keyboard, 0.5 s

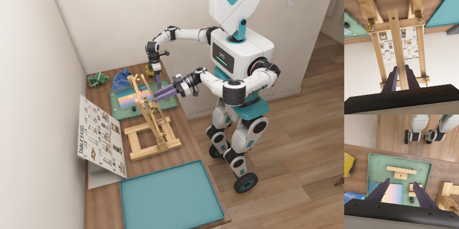R -171 923 1270, 0 100 0, 26 0 -97, 83. L -148 756 922, -92 23 -31, 31 0 -95, 27. Base. Camera 1042, -6 69 72, 100 9 0

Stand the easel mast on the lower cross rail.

L> a2 f2 s3 x27
